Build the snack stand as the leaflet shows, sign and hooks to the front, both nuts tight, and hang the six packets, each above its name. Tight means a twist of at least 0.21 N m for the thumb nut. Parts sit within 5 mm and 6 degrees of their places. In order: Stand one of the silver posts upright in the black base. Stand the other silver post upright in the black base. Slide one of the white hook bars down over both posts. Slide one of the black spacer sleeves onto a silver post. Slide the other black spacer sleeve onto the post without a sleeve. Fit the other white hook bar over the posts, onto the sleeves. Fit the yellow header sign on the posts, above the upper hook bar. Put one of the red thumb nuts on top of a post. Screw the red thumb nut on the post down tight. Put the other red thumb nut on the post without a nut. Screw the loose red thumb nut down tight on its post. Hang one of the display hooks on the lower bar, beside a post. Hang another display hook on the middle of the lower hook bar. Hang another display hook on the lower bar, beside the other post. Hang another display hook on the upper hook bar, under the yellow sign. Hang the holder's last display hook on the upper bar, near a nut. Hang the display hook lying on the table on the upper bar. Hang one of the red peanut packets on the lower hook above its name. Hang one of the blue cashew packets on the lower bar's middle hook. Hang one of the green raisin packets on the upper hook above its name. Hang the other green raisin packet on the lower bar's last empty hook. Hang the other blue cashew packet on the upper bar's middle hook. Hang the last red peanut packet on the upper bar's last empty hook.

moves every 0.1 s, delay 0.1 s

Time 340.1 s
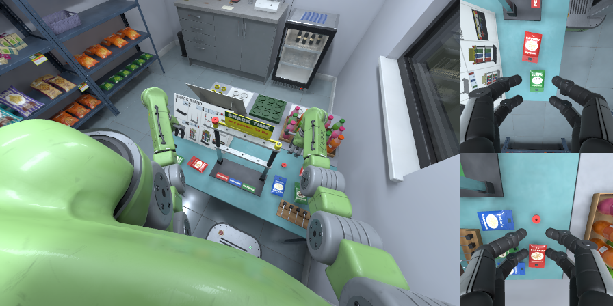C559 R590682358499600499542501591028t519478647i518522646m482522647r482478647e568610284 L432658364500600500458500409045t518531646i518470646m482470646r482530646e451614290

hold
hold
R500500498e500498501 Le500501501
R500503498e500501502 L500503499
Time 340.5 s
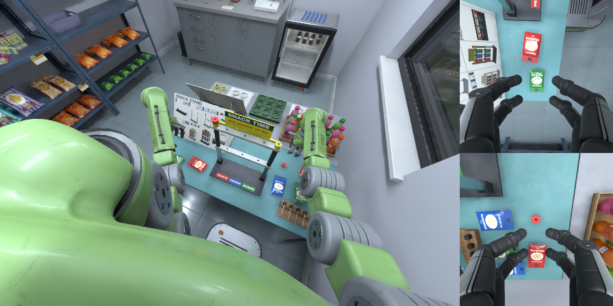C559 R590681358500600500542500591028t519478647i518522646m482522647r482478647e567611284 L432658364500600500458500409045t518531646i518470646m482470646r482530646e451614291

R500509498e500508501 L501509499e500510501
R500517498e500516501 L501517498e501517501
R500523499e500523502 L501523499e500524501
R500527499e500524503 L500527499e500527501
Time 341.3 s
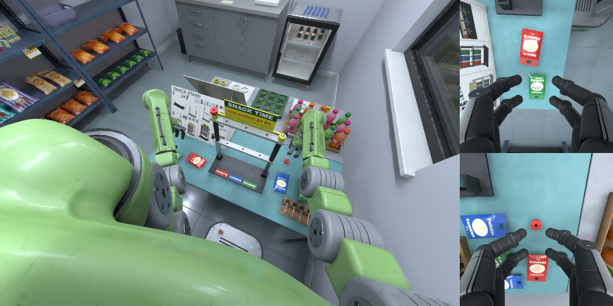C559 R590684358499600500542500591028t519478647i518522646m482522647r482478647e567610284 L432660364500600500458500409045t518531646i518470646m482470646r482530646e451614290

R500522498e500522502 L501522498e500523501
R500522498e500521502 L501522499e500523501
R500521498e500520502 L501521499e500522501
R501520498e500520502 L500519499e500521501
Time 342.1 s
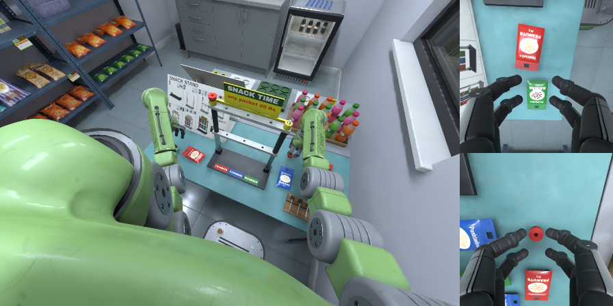C559 R590682358500600500542500591028t519478647i518522646m482522647r482478647e567612284 L432659364500600500458500409045t518531646i518470646m482470646r482530646e451615290

hold
hold
hold
R501503499
R501507499
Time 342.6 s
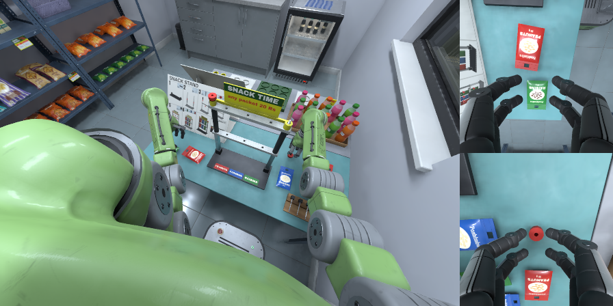C559 R590683358500600500542500591028t519478647i518522646m482522647r482478647e567612284 L432659364500600500458500409045t518531646i518470646m482470646r482530646e451615291

R501510498500501500500
R501511498
R500513499
R499514498
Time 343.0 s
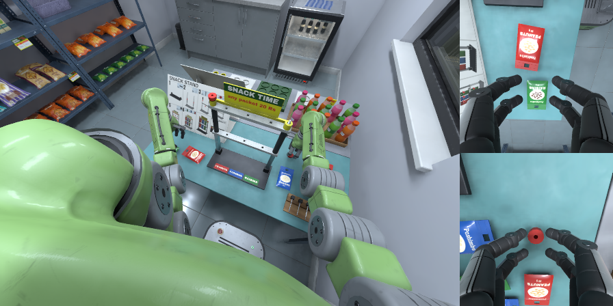C559 R590687358500600500542500591028t519478647i518522646m482522647r482478647e568611285 L432659364500600500458500409045t518531646i518470646m482470646r482530646e451615291

R499512499
R500511498
R501508498
R501505499
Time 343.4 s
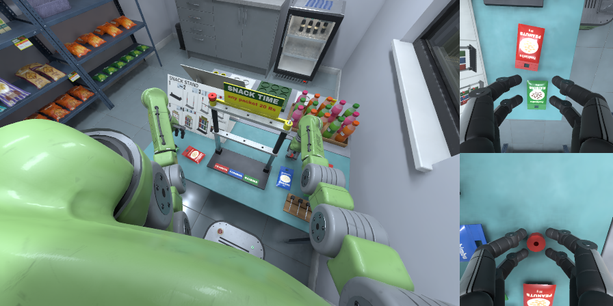C559 R590692358500600500542501591028t519478647i518522646m482522647r482478647e568610286 L432659364500600500458500409045t518531646i518470646m482470646r482530646e451615291

hold
hold
hold
hold
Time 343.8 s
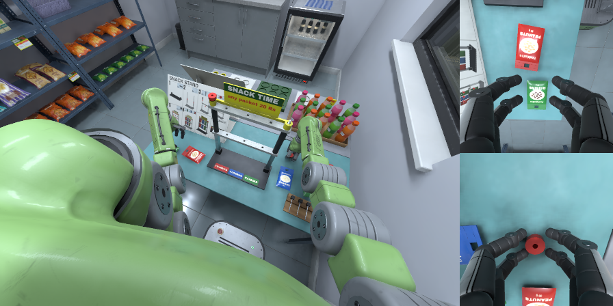C559 R590694358500600500542500591028t519478647i518522646m482522647r482478647e568609287 L432659364500600500458500409045t518531646i518470646m482470646r482530646e451615291

R500500496t500505500i500496500m500495500r500505500
R500500495
Rt500505500i500496500m500495500r500505500
Rt500505500i500496500m500495500r500505500
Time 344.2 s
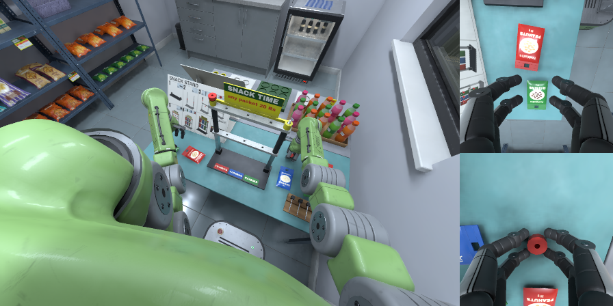C559 R590694357500600500542500591021t519482647i518519646m482518647r482482647e568611286 L432659364500600500458500409045t518531646i518470646m482470646r482530646e451615291

Rt500505500i500496500m500495500r500505500
Rt500505500i500496500m500495500r500505500
Rt500505500i500496500m500495500r500505500
Rt500505500i500496500m500495500r500505500
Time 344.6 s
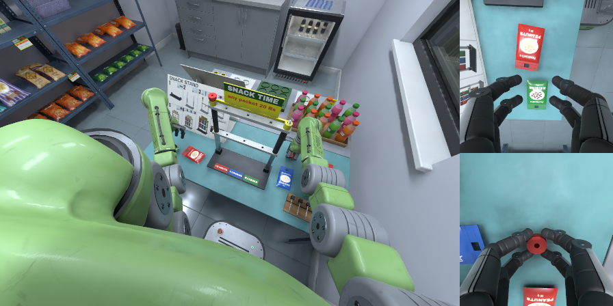C559 R590694357500600500542500591011t519488647i518515646m482513647r482488647e568611286 L432659364500600500458500409045t518531646i518470646m482470646r482530646e451615291

Rt499500500i500498500m500499500r500501500
Rt500503498i500495498m500495497r500506497
Rt500507497i500490496m500489495r500511495
Rt500508497
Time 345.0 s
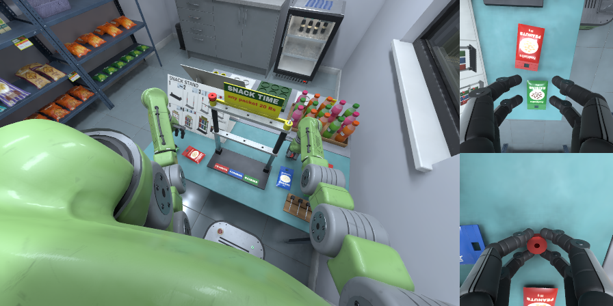C559 R590694357500600500542500591008t518489647i518513646m482512646r482489647e568611286 L432659364500600500458500409045t518531646i518470646m482470646r482530646e451615291

Rr500509496
Ri500491496m500494497r500506497
Ri500491496m500497498r500504498
Rt499504498i500494498m500496499
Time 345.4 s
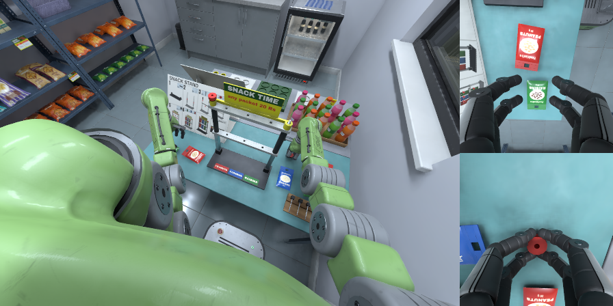C559 R590694357500600500542500591000t519493646i518509645m482507645r482494645e568611286 L432659364500600500458500409045t518531646i518470646m482470646r482530646e451615291

hold
R500495498e500494502 L501496499e500496501
R500489498e500487502 L501489499e500490501
R500482499e500480503 L500482499e500483501
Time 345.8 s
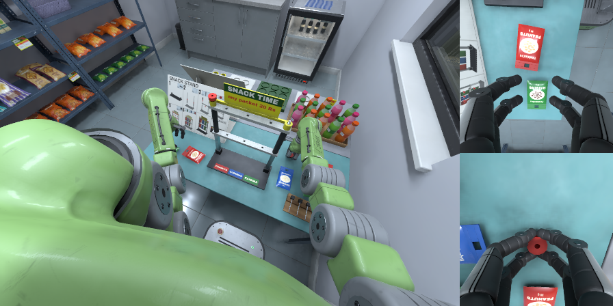C559 R590694357500600500542500591000t519493646i518509645m482508645r482494645e568611285 L432659364500600500458500409045t518531646i518470646m482470646r482530646e451615290

R500476498e500479501 L500476499e500478502
R500470498e500479500 L500471498e500474502
R500472497e500478500 L501471498e500474502
R500476498500500500500i500497499m500495498r500504499e500475502 L501476498e500477501
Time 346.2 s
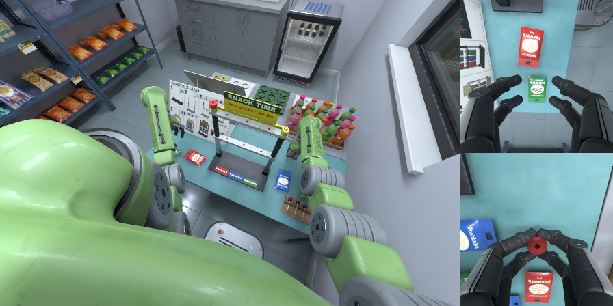C559 R590692357500600500542500591000t519493646i518509645m482508645r482494645e568613285 L432657364500600500458500409045t518531646i518470646m482470646r482530646e451615291

R500477498e501475503 L500478499e500478502
R500476499e501475502 L500478499e500478502
R500477498e501476502 L500477499e500478501
R500477498e501475502 L501477498e500478501
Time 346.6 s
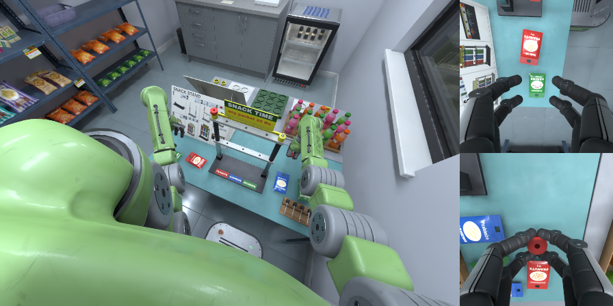C559 R590692357500600500542500591000t519493646i518509645m482508645r482494645e568613285 L432657364500600500458500409045t518531646i518470646m482470646r482530646e451615291

R500477498e501475502 L501478498e500478501
R500477498e501475502 L501478498e500478501
R500480498e501474503 L500480499e500480502
R501485498e501475504 L500485499e500484501
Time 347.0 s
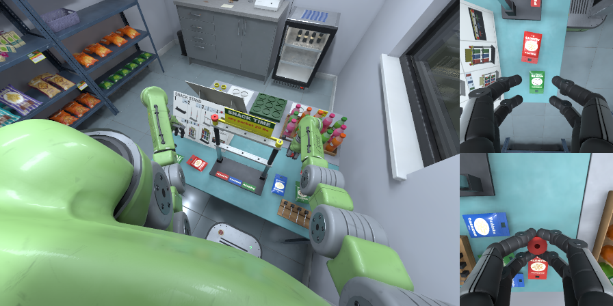C559 R590693357500600500542500591000t519493646i518509645m482508645r482494645e568613285 L432657364500600500458500409045t518531646i518470646m482470646r482530646e451615291

hold
hold
hold
hold
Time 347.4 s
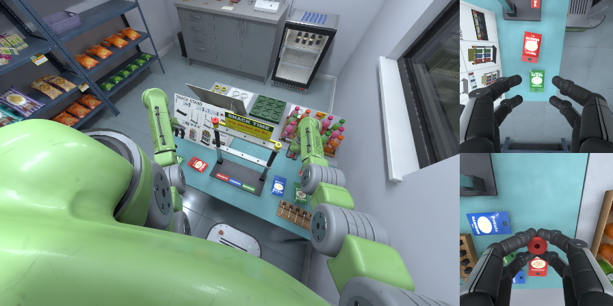C559 R590694357500600500542500591000t519493646i518509645m482508645r482494645e568610286 L432659364500600500458500409045t518531646i518470646m482470646r482530646e451615291

hold
R500488497500499500500
R500476497500498500500
R499464496500498500500
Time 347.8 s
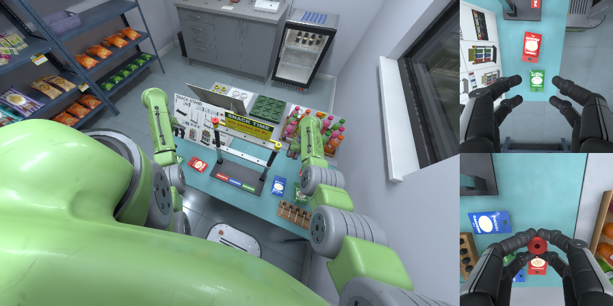C559 R590691357500600500541500591000t519493646i518509645m482508645r482494645e568611285 L432659364500600500458500409045t518531646i518470646m482470646r482530646e451615290

R499456494500497500500
R498451495500497500500
R498450496499497500500
R498451496499497501500
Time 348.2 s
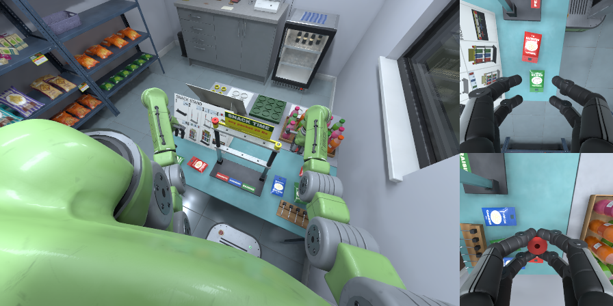C559 R590673356500600501538499593000t519493646i518509645m482508645r482494645e567614281 L432659364500600500458500409045t518531646i518470646m482470646r482530646e451615291

R497452497499497501500
R495452498499496501500e500484507
R492451498499496500500
R488452498499496500500
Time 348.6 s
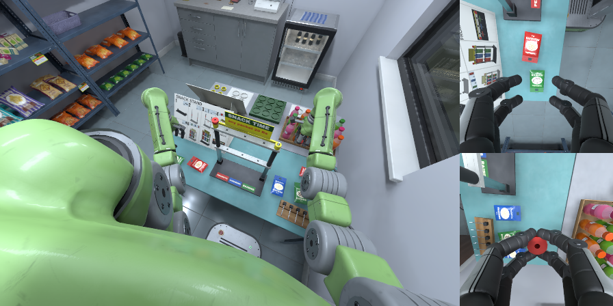C559 R588653355500600501533500594000t519493646i518509645m482508645r482494645e566608282 L432658364500600500458500409045t518531646i518470646m482470646r482530646e451615291

R484454498499496500500
R484454498499496501500
R485454498499495501500
R487459499500496500500
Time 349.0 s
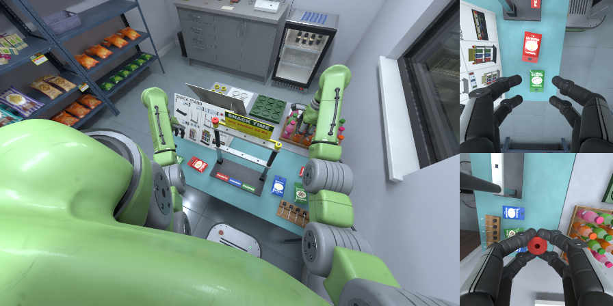C559 R582634355500600500527500596000t519493645i518509645m482508645r482494645e564598284 L432658364500600500458500409045t518531646i518470646m482470646r482530646e451615291

R489465500500497500500
R492473500499497501500
R494481499
R497490499
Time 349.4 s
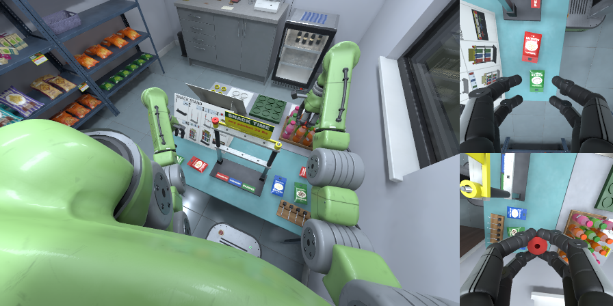C559 R578621356500600500522500597000t519493645i518509645m482508645r482494645e562586285 L432658364500600500458500409045t518531646i518470646m482470646r482530646e451615291

hold
Rt499504498i501497499m501495498r501503499
hold
Rt499505498i500494498m500493497r500507497
hold
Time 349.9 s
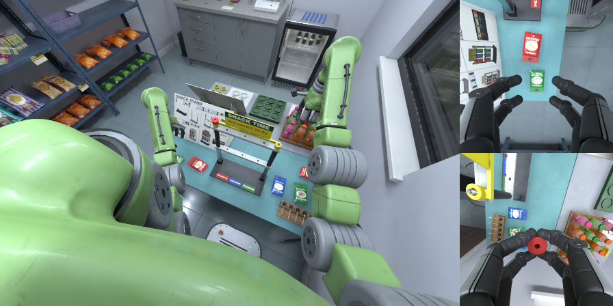C559 R577619356499600499522501597000t519493645i518509645m482508645r482494645e562583285 L432658364500600500458500409045t518531646i518470646m482470646r482530646e451615291

R501499498
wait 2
R501499498 B496500500
B484500500
L500498497 B468500500
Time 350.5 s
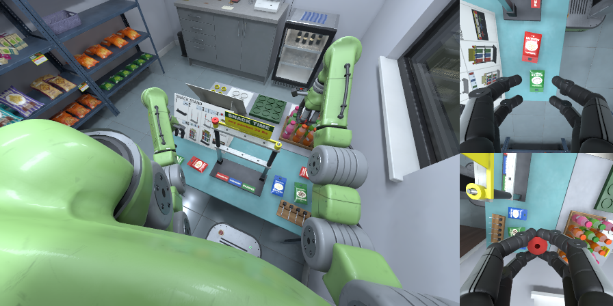C559 R577619356499600499522501597000t519493646i518508645m482508645r482494645e562583284 L432658363500600500458500409045t518531646i518470646m482470646r482530646e451615290

B455499500
B448499500
B449499501
B458500501
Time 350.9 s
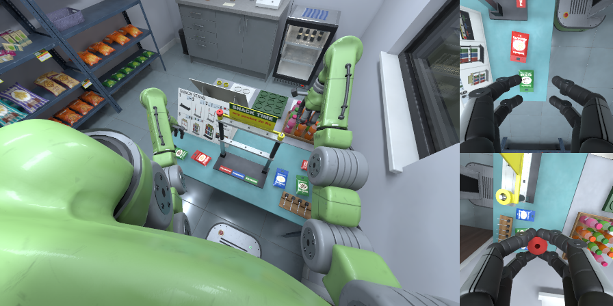C560 R576619354499600499522501597000t519493646i518508645m482508645r482494645e561583282 L431658362500600500458500409045t518531646i518470646m482470646r482530646e450614288

R503503505500500500500 B473500500
hold
hold
hold
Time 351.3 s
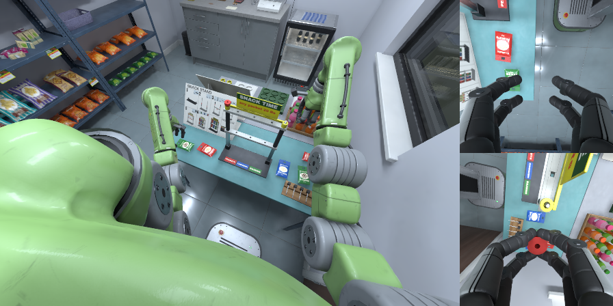C559 R578618358500600501522499597000t519493646i518508645m482508645r482494645e564584290 L433658366501600501458501409045t518531646i518470646m482470646r482530646e453615296

hold
hold
hold
hold
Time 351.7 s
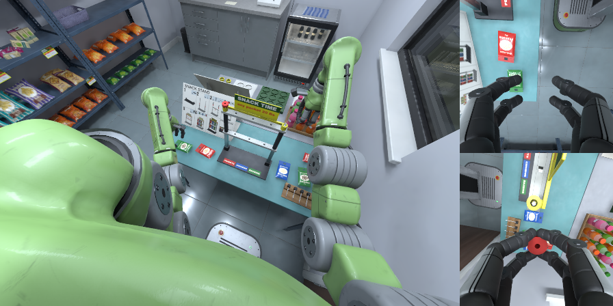C560 R577620355499600499522501597000t519493646i518508645m482508645r482494645e561583282 L432659362500600499458500409045t518531646i518470646m482470646r482530646e450614288

hold
hold
hold
R497501502
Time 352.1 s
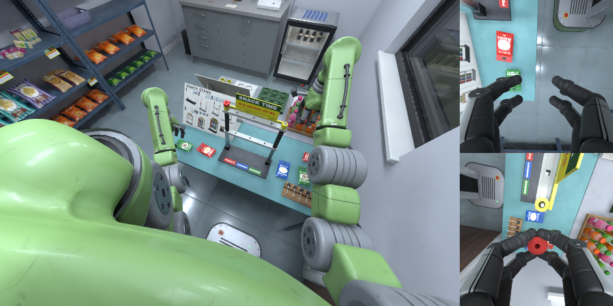C559 R577619356500600500522500597000t519493646i518508645m482508645r482494645e562584286 L433658364501600500458500409045t518531646i518470646m482470646r482530646e452615292

R491501500
R485501500
R483501502e493495504 Le500501501
R483503504e493493504
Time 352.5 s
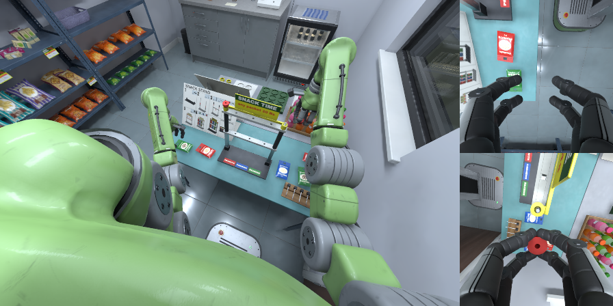C559 R573620357500600500522500597000t519493646i518508645m482508645r482494645e560584285 L432658363500600500458500409045t518531646i518470646m482470646r482530646e451615290

R485505506e493494504 Le500501502
R486506506
R487505505
R490503502
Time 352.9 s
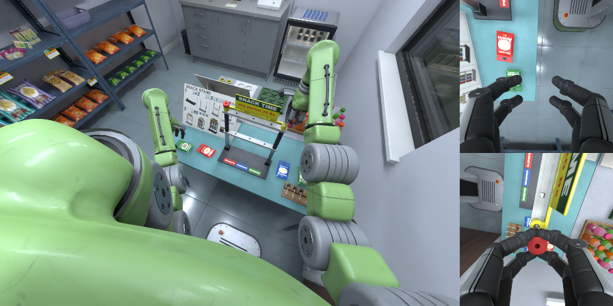C559 R567623360500600499522501597000t519493646i518508645m482508645r482494645e557582287 L432659364500600500458500409045t518531646i518470646m482470646r482530646e451616291

R493502500
hold
hold
hold
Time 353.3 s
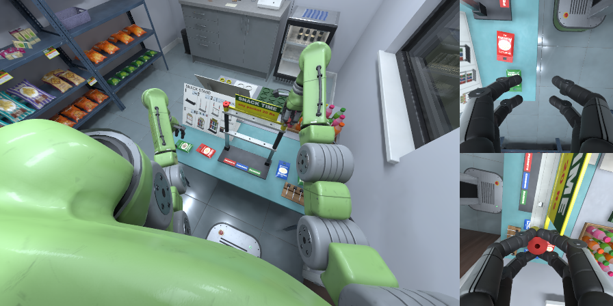C559 R564624361500600500522500597000t519493646i518508645m482508645r482494645e555583287 L432659363500600500458500409045t518531646i518470646m482470646r482530646e451616291

hold
hold
R500499498
hold
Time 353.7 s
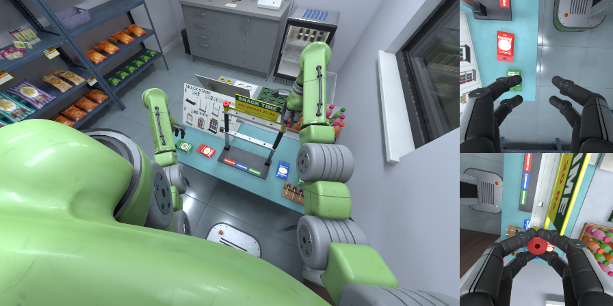C559 R564624361500600500522500597000t519493646i518508645m482508645r482494645e555583287 L432659364500600500458500409045t518531646i518470646m482470646r482530646e451616291

hold
hold
hold
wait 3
R499499496
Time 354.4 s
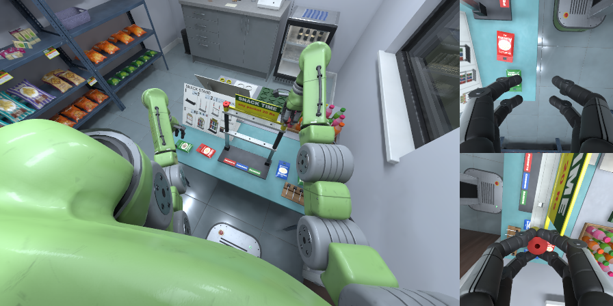C559 R564624361500600500522500597000t519493646i518508645m482508645r482494645e555583287 L432659364500600500458500409045t518531646i518470646m482470646r482530646e451616291

R498499494
hold
hold
hold
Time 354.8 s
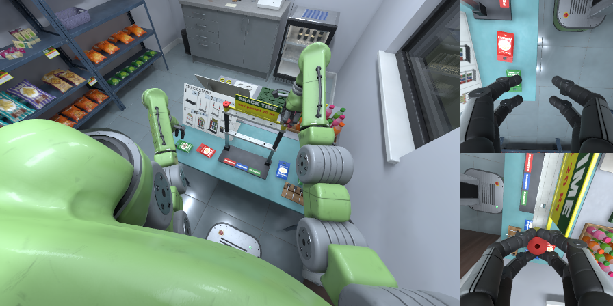C559 R563624360500600500522500597000t519493646i518508645m482508645r482494645e555584287 L432659364500600500458500409045t518531646i518470646m482470646r482530646e451616291

hold
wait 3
R501500498
hold
R501501498
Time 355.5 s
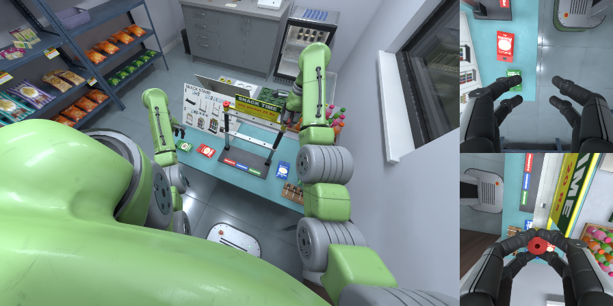C559 R563625361500600500522500597000t519493646i518508645m482508645r482494645e555584287 L432659364500600500458500409045t518531646i518470646m482470646r482530646e451616291

hold
R500501498
hold
R500500498
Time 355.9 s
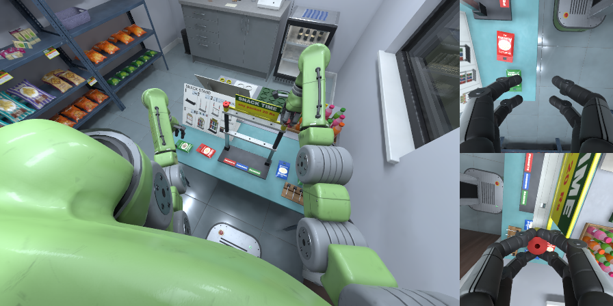C559 R563625361500600500522500597000t519493646i518508645m482508645r482494645e555584286 L432659364500600500458500409045t518531646i518470646m482470646r482530646e451616291

R500500498
R500501498
hold
R500501498
hold
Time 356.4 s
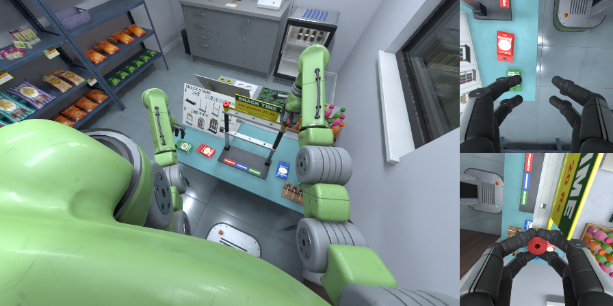C559 R563626361500600500522500597000t519493646i518508645m482508645r482494645e555584287 L432659364500600500458500409045t518531646i518470646m482470646r482530646e451616291

hold
R500500498
hold
R501501498
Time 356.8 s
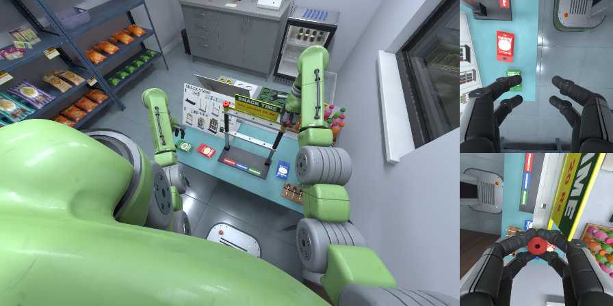C559 R563626360500600500522500597000t519494645i518508645m482508645r482494645e555585286 L432659364500600500458500409045t518531646i518470646m482470646r482530646e451616291

hold
hold
R500499498
hold
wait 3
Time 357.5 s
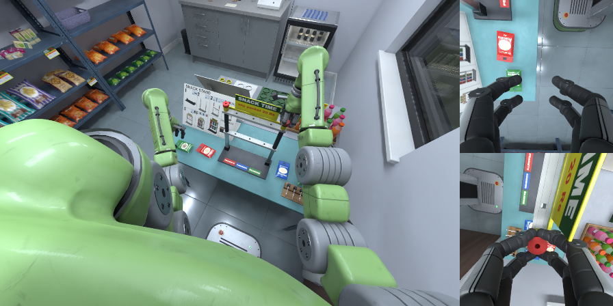C559 R563626360500600500522500597000t519494645i518508645m482508645r482494645e555585286 L432659364500600500458500409045t518531646i518470646m482470646r482530646e451616291

hold
R500500498500502500500
R500500498500508500500
R500500498500514501500
R500500498500517501500
R500500498500518500500
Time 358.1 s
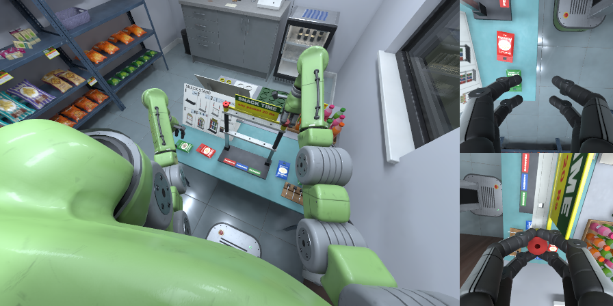C559 R563626360499600500533500595000t519493646i518508645m482508645r482494645e555584286 L432659364500600500458500409045t518531646i518470646m482470646r482530646e451616291

R500500498500518500500
R500500499500518500500
R500500499500518500500
R500500498500517500500
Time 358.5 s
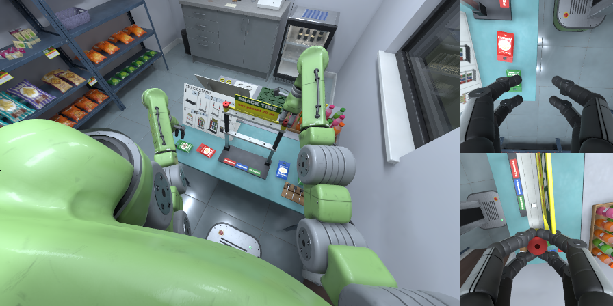C559 R563626360499600500556501583000t519493646i518508645m482508645r482494645e555582286 L432659364500600500458500409045t518531646i518470646m482470646r482530646e451616291

R500500498500517500500
R500500498500518500500
R500500499500518500500
R500500498500518500500
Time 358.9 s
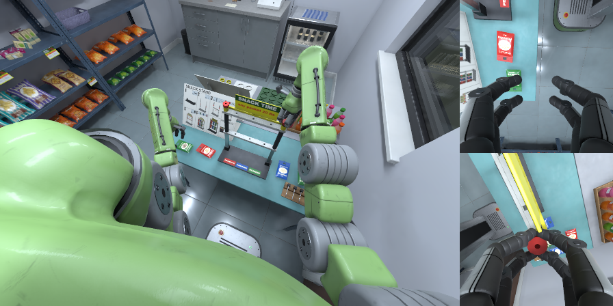C559 R562626360499600500576501565000t519494646i518508645m482508645r482494645e555580285 L432659364500600500458500409045t518531646i518470646m482470646r482530646e451616291

R500500498500518500500
R500500498500518500500
R500500499500517500500
R500499499500517500500
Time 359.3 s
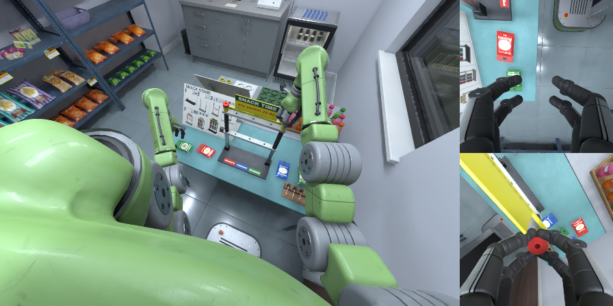C559 R562627360499600500590501543000t519494645i518508645m482508645r482494645e555578285 L432659364500600500458500409045t518531646i518470646m482470646r482530646e451616291

R500500498501518500500
R501500498501518500500
R501499498500518500500
R500499498500516500500
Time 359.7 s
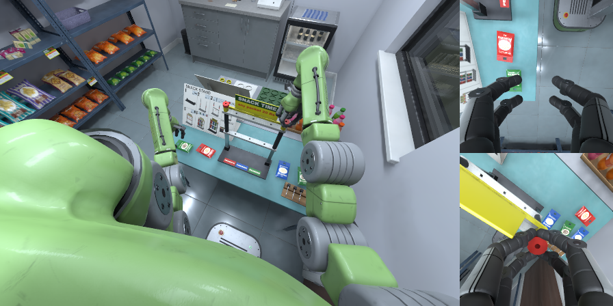C559 R562627361499600500598501519000t519493646i518508645m482508645r482495645e555576284 L432659364500600500458500409045t518531646i518470646m482470646r482530646e451616291

R500500499500509500500
R501500499500503500500
hold
hold
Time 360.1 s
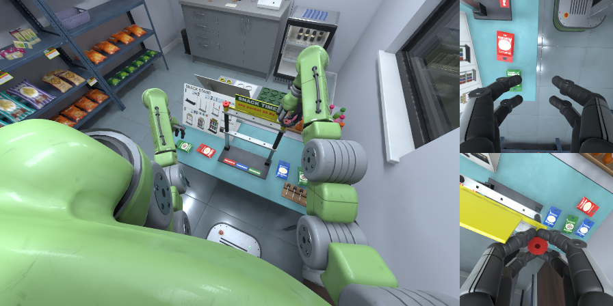C559 R562627361499600500600501504000t519494646i518508645m482508645r482495645e555575285 L432659364500600500458500409045t518531646i518470646m482470646r482530646e451616291

Rt500504499i500496499m500494498r500504499
Rt500501500i500499500m500498500r500501500
Rt500499500i500501500m500501500r500499500
Rt500498500i500501500m500501500r500499500
R500500498t500498500i500502500m500502500r500498500
Rt499497500i500503500m500503500r500497500
Rt499492500i500508500m500508500r500491500
Rt499489500i500513501m500511500r500486501
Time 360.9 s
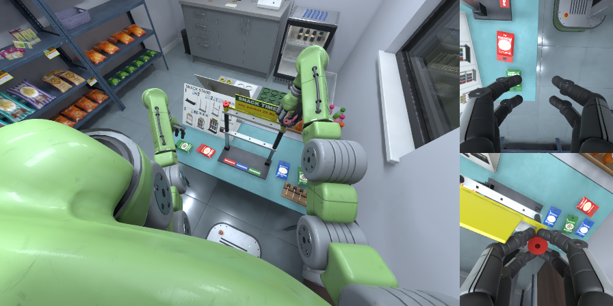C559 R562627361500600500600500504003t519491646i518509645m482510646r482493645e555575285 L432659364500600500458500409045t518531646i518470646m482470646r482530646e451616291

Ri500514502m500512501r500486502
Rt500496501i500512502m500510501r500492501
R501499498500496500500i500504501m500502501r500499501e501504502
R501499498500480500500i500497500m500497500
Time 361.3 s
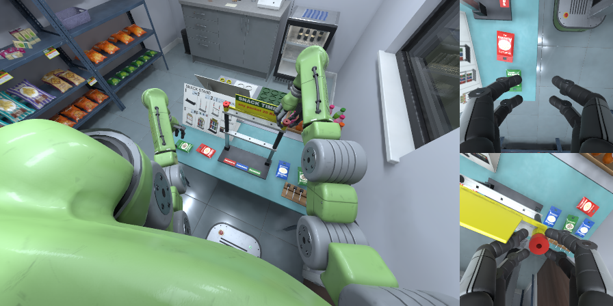C559 R562627361500600500600500504027t519480646i518523646m482522646r482479646e555575284 L432659364500600500458500409045t518531646i518470646m482470646r482530646e451616291

R501499498500465500500i500495500m500496500r500502500
R501499498500457500500i500495500m500497500
R501500498500455500500
R500499498500455501500
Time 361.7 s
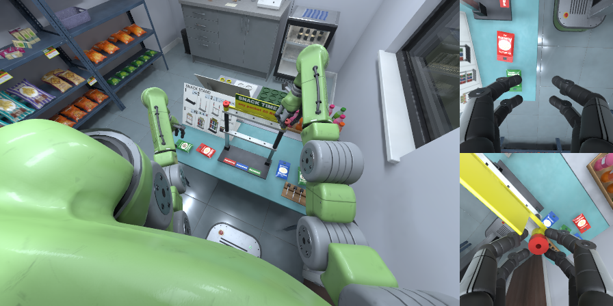C559 R562626361500600500589500545024t519481647i518520647m482520646r482481647e555577285 L432658364500600500458500409045t518531646i518470646m482470646r482530646e451615291

R500499498500456501500
R501499499501456500500
R501500499500460500500
R500500498500475500500
